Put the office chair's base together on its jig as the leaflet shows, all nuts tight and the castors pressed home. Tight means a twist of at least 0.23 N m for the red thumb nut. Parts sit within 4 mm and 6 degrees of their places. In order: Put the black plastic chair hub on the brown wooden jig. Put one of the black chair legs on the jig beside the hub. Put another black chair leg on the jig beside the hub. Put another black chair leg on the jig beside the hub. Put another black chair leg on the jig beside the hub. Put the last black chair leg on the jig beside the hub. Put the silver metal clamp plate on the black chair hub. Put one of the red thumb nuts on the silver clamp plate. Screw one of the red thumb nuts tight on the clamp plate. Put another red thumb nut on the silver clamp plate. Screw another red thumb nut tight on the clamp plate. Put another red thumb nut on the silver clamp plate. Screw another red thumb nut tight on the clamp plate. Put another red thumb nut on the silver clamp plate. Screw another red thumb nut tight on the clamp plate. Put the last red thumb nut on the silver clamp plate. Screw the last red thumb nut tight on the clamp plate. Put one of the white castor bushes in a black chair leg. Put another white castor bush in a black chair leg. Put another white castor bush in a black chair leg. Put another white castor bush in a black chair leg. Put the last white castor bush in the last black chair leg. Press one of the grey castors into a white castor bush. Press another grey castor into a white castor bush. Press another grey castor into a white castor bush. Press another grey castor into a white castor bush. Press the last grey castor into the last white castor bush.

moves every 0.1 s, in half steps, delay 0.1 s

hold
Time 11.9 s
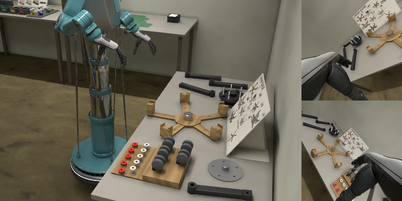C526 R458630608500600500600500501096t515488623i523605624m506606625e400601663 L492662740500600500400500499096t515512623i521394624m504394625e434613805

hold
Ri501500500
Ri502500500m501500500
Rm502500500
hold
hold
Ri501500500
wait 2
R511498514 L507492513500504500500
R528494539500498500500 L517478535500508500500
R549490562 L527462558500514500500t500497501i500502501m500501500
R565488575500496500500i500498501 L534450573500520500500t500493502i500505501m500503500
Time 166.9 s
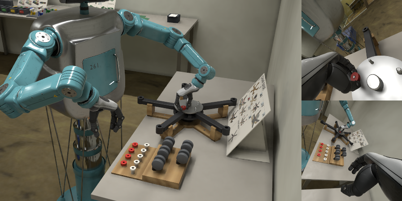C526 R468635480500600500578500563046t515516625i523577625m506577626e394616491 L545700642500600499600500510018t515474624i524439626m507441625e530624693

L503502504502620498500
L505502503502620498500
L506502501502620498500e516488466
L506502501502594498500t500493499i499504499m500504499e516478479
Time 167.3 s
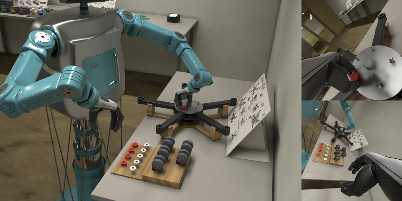C526 R468635480500600500578500563046t515516625i523577625m506577626e394615491 L545700642499600499571500430018t515473624i524439626m507441625e534627682

L504502501502546498500t501500500i500500501m500501500
L504502499500512498500t500501500i500499500m500499500
L504502499t500501500i500498500m500498500
Lt500502499i500498499m500498499
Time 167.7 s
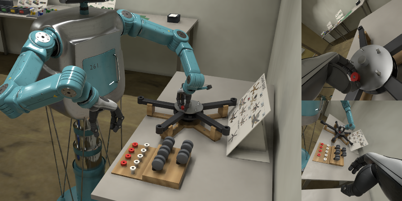C526 R468635480500600500578500563046t515516625i523577625m506577626e394616491 L546700642499600500546500411022t515475625i524437626m507440626e536624679

Lt500503500i500497500m500498500
Lt500507500i500490499m500488499
Lt500504500i500492499m500486499
Lt501501500m500490499
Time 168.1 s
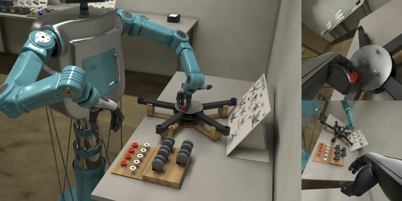C526 R468635480500600500578500563046t515516625i523577625m506577626e394616491 L546700642500600500546500411034t515479624i524430626m507432625e536624679

Lm500498500
hold
Lt500499500m500502500
Lm500501500
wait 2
L500500500500452500500i499501500
L500500500500404500500
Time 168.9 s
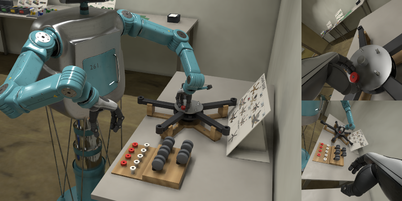C526 R468635480500600500578500563046t515516625i523577625m506577626e394616491 L546700642500600500546500411037t515479624i524427625m507427625e536624679

L500500500500382500500
L500500500500382500500e488494541
L500498500500382500500
L500498500498380500500
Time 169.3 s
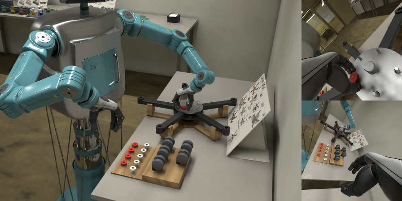C526 R468635480500600500578500563046t515516625i523577625m506577626e394616491 L546700642500600500595500469036t515479624i523428625m507427625e534624685

L500500500498380500500
L500500500498382500500t500498500i500501500m500502500
L500498498498382500500t500495500i500503500m500504500e464458580
L500498498498382498500i500503500
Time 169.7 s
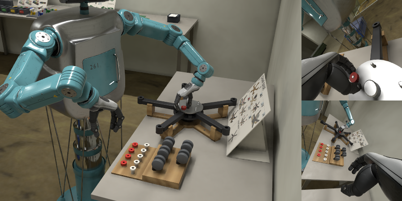C526 R468635480500600500578500563046t515516625i523577625m506577626e394616491 L546700642500600501585499553035t515478624i523428625m507428625e528621700

L500498498498390498500t500496500i500503500m500504500
L500498498498400500500t500496500i500503500m500504500
L500500498498426500500t500496500i500503500m500504500
L497500496498464500500t500501500i500503500m500504500
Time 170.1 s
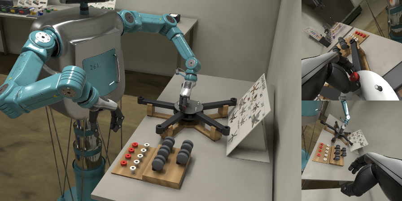C526 R468635480500600500578500563046t515516625i523577625m506577626e394616491 L546700642500600501521499598026t515474624i523432625m507433625e522611713

L495500497498490498500i500503501m500504501
Li500503501m500504501
L496500499500524500500i500505500m500505500
L496500501500564500500i500507500m500506500
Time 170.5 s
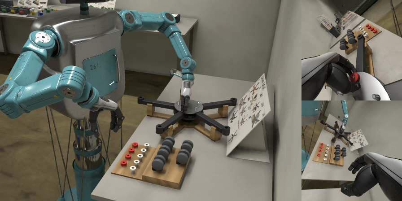C526 R468635480500600500578500563046t515516625i523577625m506577626e394616491 L546700642501600500504500600024t514476624i523436626m507437626e520609714

L498500500500596500500i500506500m500501500
L496500501500610500500t500495499i500502499m500502499e536544442
L498500502502616500500t501489498i499504498m499504498
L499500504502620500500t501484496i499506497m499507497
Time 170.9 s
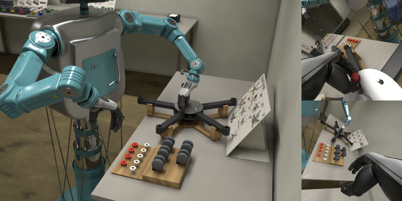C526 R468635480500600500578500563046t515516625i523577625m506577626e394616491 L546700641500600499560500580021t515476625i524439626m507440626e525616707

L499500504502620500500t501484496i499508497
L498500502502620500500t501484496i499509497m500508497e532520423
L501500504502620500500
L501500504502620498500m500507497
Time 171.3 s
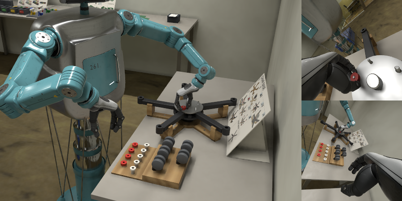C526 R468635480500600500578500563046t515516625i523577625m506577626e394616491 L545700642500600499600500506019t515474624i524439625m506441626e532623691

L503500504502620498500
L505500503502620498500
L505500503502604498500t500490498i499506498m500505498e510492478
L502500502502560500500t500498500i500501500m500501500
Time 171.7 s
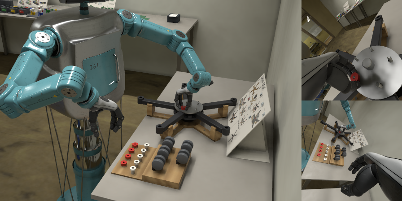C526 R468635480500600500578500563046t515516625i523577625m506577626e394616491 L545700643500600499576500434019t515474624i524439626m506441626e535625681

Lt500501500i500499500m500499500
L502502500500502500500t501501500i500498500m500499500
Lt501501500i500498500m500498500
Lt501502500i500497500m500497500
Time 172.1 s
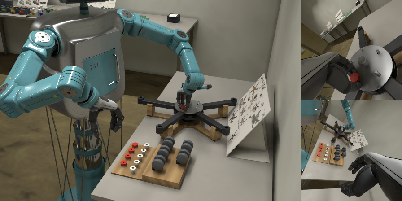C526 R468635480500600500578500563046t515516625i523577625m506577626e394616491 L546700643500600500545500411023t515476625i524437626m507439626e536624680

L500500500t500506500i500492500m500490500
Lt500506500i500491500m500487499
Lt500503500m500491499
Lt500499500m500497500
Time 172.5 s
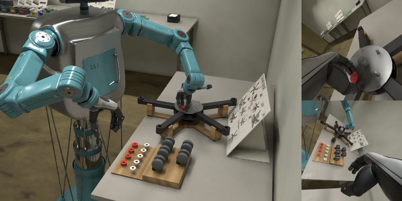C526 R468635480500600500578500563046t515516625i523577625m506577626e394616491 L546700643500600500546500411038t515481625i524429626m507428626e536624680

Lm500501500
Lt500498500i499500500
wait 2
L500502498500452500500
L502502498500402500500
L502502498500382500500
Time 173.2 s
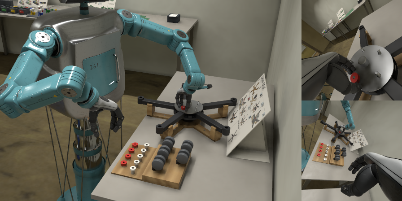C526 R468635480500600500578500563046t515516625i523577625m506577626e394616491 L546700643500600500557500418037t515479625i523427626m507428625e536624680

L500500498498380500500
L500500500498380500500
L500500500498382500500e480482565
L502500500500382500500
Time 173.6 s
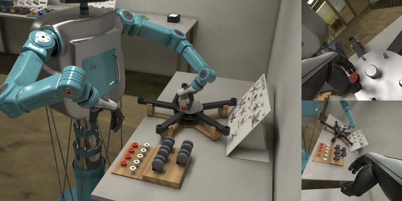C526 R468635480500600500578500563046t515516625i523577625m506577626e394616491 L546700642500600500600500491037t515479625i523427626m507428625e533625688

L502500500498382500500t500497500i500504500m500503500
L500500500498382500500t500494500i500506500m500505500
L500498500498382500500i500506500m500505500
L500498500498390500500t500495500i500506500m500505500
